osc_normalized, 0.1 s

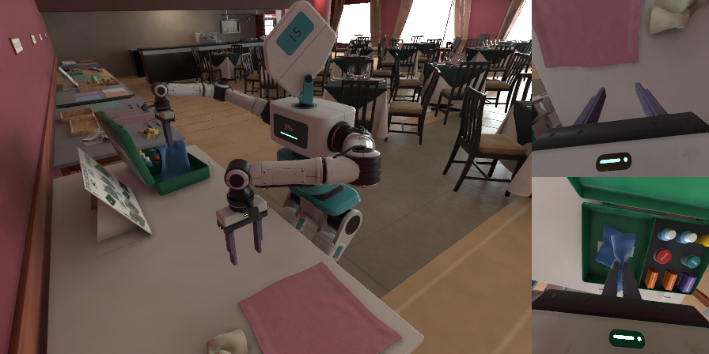R 460 -543 992, 0 0 -100, 7 -100 0, 10. L 528 272 919, -1 0 -100, 100 -2 -1, 70. Base. Camera 820 818 1500, -49 -73 -48, -82 58 -3

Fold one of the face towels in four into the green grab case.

[0.004, -0.018, -0.022, 0.000, 0.000, 0.000, 0.91, 0.000, 0.000, 0.000, 0.000, 0.000, 0.000, -0.09, 0.000, 0.000, 0.000]
